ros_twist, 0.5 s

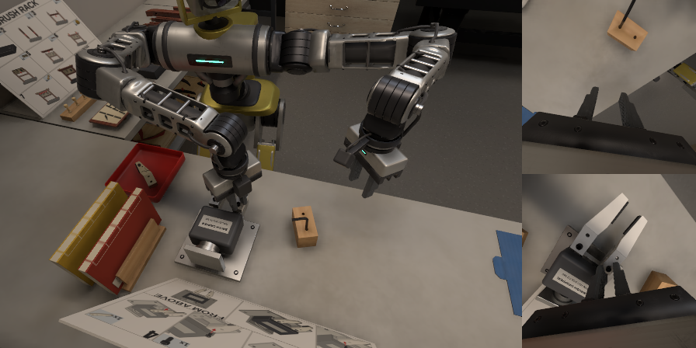R 419 128 84, 0 0 -100, -72 70 0, 16. L 380 388 152, 0 -1 -100, -84 -54 0, 38. Base. Camera 774 269 638, -62 -14 -77, -18 98 -4

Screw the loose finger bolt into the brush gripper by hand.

right_twist: {linear: {x: 0.002, y: -0.001, z: 0.000}, angular: {x: 0.00, y: 0.00, z: 2.23}}
right_gripper: {position: 0.016}
left_twist: {linear: {x: 0.000, y: 0.000, z: 0.000}, angular: {x: 0.00, y: 0.00, z: 0.00}}
left_gripper: {position: 0.038}
cmd_vel: {linear: {x: 0.000, y: 0.000}, angular: {z: 0.000}}
